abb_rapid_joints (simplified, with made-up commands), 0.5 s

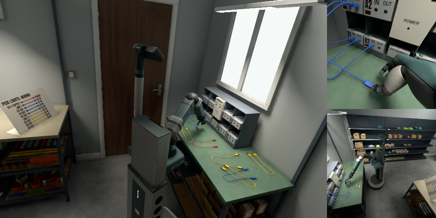R joints -14 51 85 0 44, 745 212 61, 14 46 -87, 95 -32 -2, 21, tips 15 22 124, 15 72 125, 6 43 74. Torso joints 637. Base. Camera -661 -653 918, 64 65 -41, 74 -67 10
MoveAbsJ [-14.4,50.9,84.7,-0.3,43.5], v10, fine, tool0;
g_MoveTo 20.8;
Set_thumb [15.0,21.8,124.1];
Set_index [15.1,72.1,125.5];
Set_middle [6.5,43.1,74.2];
Set_torso [637.2];
Set_base [0.0,0.0,0.0];

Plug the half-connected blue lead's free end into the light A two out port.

MoveAbsJ [-15.4,54.2,82.1,-0.8,43.2], v60, fine, tool0;
g_MoveTo 20.7;
Set_thumb [15.1,21.6,124.1];
Set_index [14.7,71.6,125.4];
Set_middle [6.5,43.1,74.3];
